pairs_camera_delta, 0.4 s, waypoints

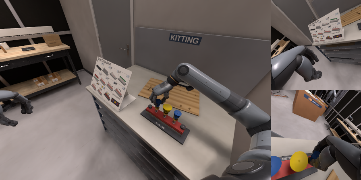R 136 74 576, 0 78 62, -99 7 -10, 21, tips 17 27 123, 25 63 125, 6 66 125, -14 43 56. L -404 91 340, 0 78 62, 0 62 -78, 32, tips 17 -22 124, 26 -71 124, 6 -71 124, -13 -40 67. Base. Head -17 38. Camera 1412, 0 -78 -62

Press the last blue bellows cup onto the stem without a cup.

R: position x=+0 y=+3 z=+2 grip=-16 thumb thumb_x=+6 thumb_y=+40 thumb_z=-18 index index_x=-2 index_y=-21 index_z=-8 middle middle_x=+0 middle_y=-21 middle_z=-10 ring ring_x=+0 ring_y=-1 ring_z=+0 | L: position x=+1 y=-1 z=+0 rotation rx=-0.3 ry=+0.5 rz=+0.3 grip=-1 thumb thumb_x=+0 thumb_y=+0 thumb_z=+0 index index_x=+0 index_y=+0 index_z=+0 middle middle_x=+0 middle_y=+0 middle_z=+0 ring ring_x=+0 ring_y=+0 ring_z=-1 | base forward=+0 left=+0 turn_left=+0.0
